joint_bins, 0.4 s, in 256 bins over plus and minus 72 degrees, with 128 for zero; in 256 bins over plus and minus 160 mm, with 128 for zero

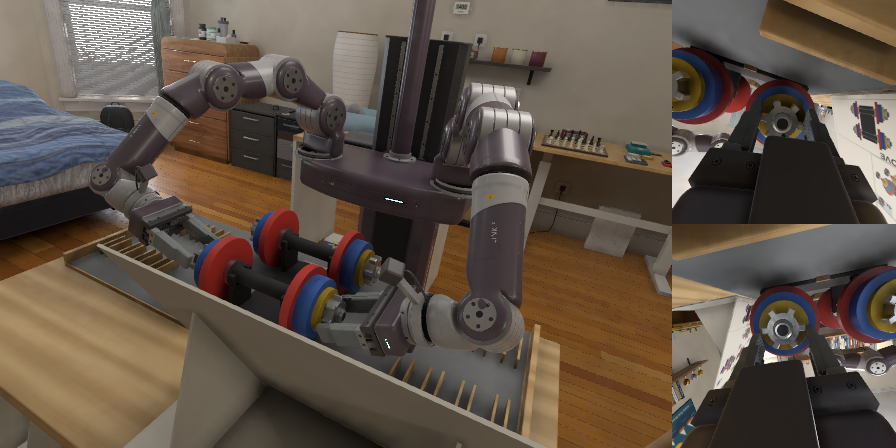R joints 19 56 27 53 -118 -88 -139, 538 -143 94, -1 94 -34, -100 -1 0, 58. L joints 17 58 26 51 -122 -85 -129, 535 133 72, -7 -90 -43, 99 -1 -15, 58. Torso joints 627. Base. Camera 980 330 455, -81 -39 -43, -47 88 9

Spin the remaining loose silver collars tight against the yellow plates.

129 131 129 133 128 132 120 155 128 115 130 138 128 127 128 158 127 129 128 128
